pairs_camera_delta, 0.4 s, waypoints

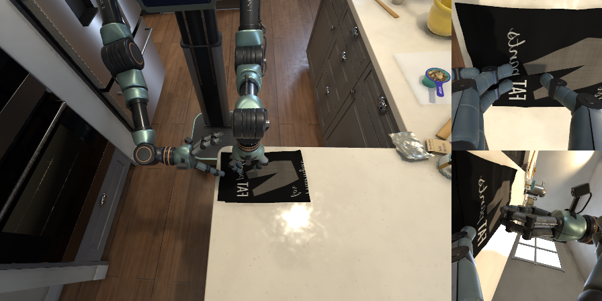R -14 26 643, 100 5 -1, 3 -69 -72, 126, tips 0 -78 144, 12 92 135, -12 92 135. L 73 55 663, 9 50 86, 99 1 -11, 36, tips 0 27 145, 12 -26 147, -12 -26 146. Camera 1586, -9 -47 -88

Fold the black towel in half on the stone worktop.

R: position x=+1 y=-3 z=+3 rotation rx=-2.7 ry=-0.6 rz=-0.9 thumb thumb_x=+0 thumb_y=+0 thumb_z=+1 index index_x=+0 index_y=+4 index_z=-2 middle middle_x=+0 middle_y=+4 middle_z=-2 | L: position x=+0 y=+0 z=+0 grip=+1 thumb thumb_x=+0 thumb_y=+0 thumb_z=+0 index index_x=+0 index_y=+0 index_z=+0 middle middle_x=+0 middle_y=+0 middle_z=+0
